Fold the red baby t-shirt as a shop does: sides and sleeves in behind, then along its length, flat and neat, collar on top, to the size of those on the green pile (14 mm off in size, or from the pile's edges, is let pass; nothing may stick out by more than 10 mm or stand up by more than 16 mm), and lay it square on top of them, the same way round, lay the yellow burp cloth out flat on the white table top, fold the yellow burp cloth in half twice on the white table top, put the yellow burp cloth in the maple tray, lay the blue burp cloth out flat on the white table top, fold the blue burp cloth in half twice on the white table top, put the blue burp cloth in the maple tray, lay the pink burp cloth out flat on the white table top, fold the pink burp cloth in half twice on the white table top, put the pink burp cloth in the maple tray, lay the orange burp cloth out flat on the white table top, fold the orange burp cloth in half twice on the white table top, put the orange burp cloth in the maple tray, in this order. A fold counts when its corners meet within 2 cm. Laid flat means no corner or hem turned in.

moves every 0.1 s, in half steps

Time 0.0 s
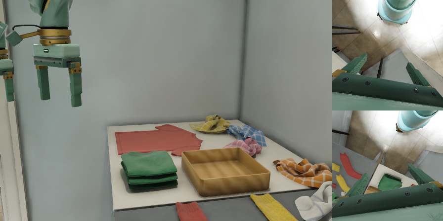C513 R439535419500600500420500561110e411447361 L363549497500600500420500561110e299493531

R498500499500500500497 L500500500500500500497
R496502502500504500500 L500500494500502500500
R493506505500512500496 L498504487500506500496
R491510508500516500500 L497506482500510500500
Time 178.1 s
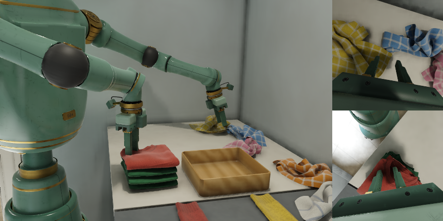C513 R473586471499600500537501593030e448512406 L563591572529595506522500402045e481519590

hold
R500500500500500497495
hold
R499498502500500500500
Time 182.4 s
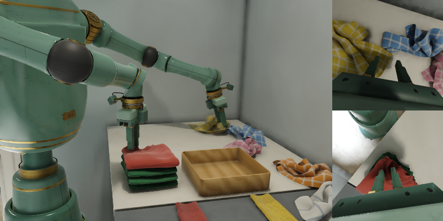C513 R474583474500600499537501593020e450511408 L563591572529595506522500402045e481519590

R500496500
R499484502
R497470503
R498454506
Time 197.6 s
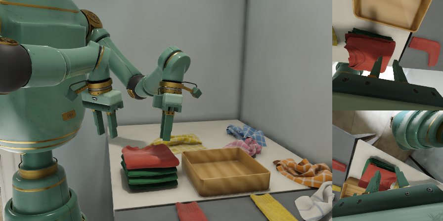C513 R459566453509599512418500558040e430510378 L499569454488598482521485403030e476542524

B501499511
B502498520
B502497530
B503496539
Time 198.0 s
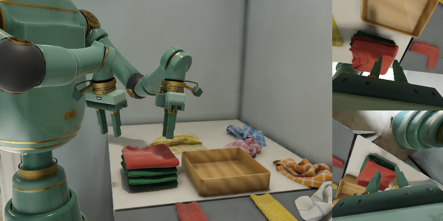C513 R461566456508599512416500554040e437510380 L501569458489598482525485404030e474542528

B504495546
B505495554
B506495561
B506494567
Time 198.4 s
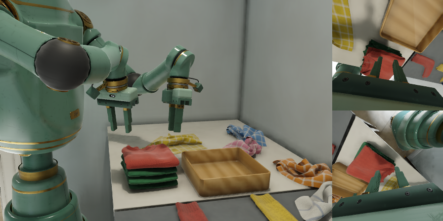C513 R468566466506599514408500538040e457510387 L507569476493598480542485410030e469542539

B506493571
B506493575
B507493577
B507492579
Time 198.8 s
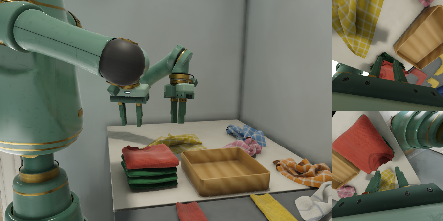C513 R474566481502599515401500516040e481510401 L510569499498598479561485422030e459542552

B507492579
B507493578
B507493576
B507493574
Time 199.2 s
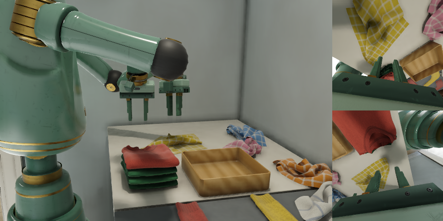C513 R477566498499599515400500492040e503510422 L507569524503598479578485439030e445542563

B506493569
B505494564
B505495558
B505495551
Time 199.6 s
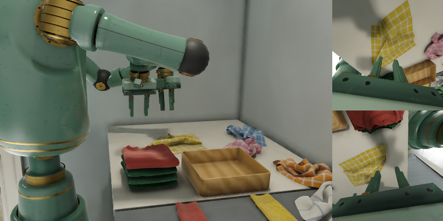C513 R476566512496599514404500472040e516510443 L501569544507598480588485456030e431542569

B504496543
B503497534
B502497525
B501498517
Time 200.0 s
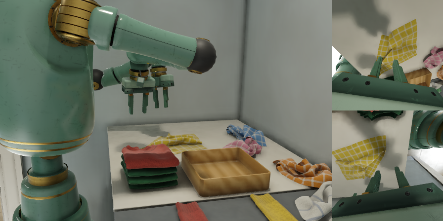C513 R474566519494599514408500462040e522510455 L495569554509598481593485466030e424542571

hold
hold
hold
R503516484498502499500 L499514502503500500500
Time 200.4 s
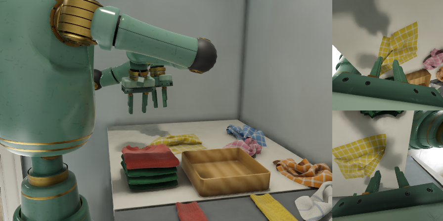C513 R474566520494599514408500461040e523510457 L495569555509598481593485467030e423542572

R507534470496504499500 L499532507504500501500
R508544462496506499500 L498542506506500502500
R508550462494506498500 L498548506509500502500
R508554462494506498500 L498552506509500502500
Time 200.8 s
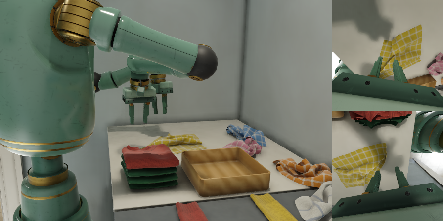C513 R475574514495599511407500464040e522515450 L495576556508598484593487467030e421545569

R510556464493508496500 L496556505509500502500
R509554468493508496500 L499554502510500501500
R506552474494508498500 L499550502509500502500
R506548481 L500546500
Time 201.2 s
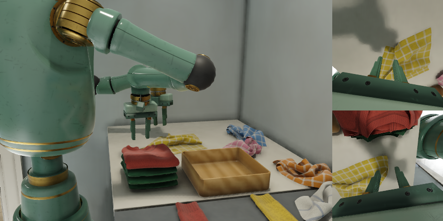C513 R477586506498600506405500469040e520521445 L494589557506599491594491466030e420548566

R504542485 L500540500503500500505
R504536493 L499532502
R503528497 L499526502501500498497
R501514498 L500514500
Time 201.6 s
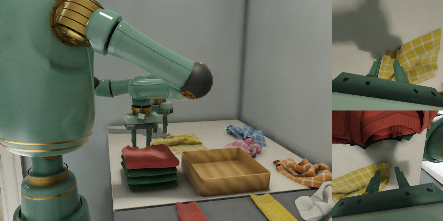C513 R479596504498600505404500471040e518525442 L494598557505600493594492465032e419549565

hold
hold
hold
R500500500
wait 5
R499498502
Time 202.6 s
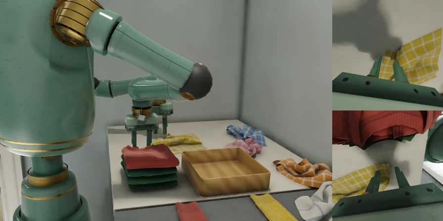C513 R479597504498600505404500471040e518525442 L494598557506600493594492465032e419549565

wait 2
R500500500
hold
R499504502 L500502500
R497522503 L500516500
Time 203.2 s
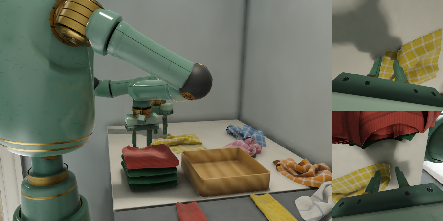C513 R479597504498600505404500471040e518526442 L494599557506600493594492466032e419549565

R498538506 L502528501
R499528504 L500522503
R499510502 L500510500
R498502499 L498504499
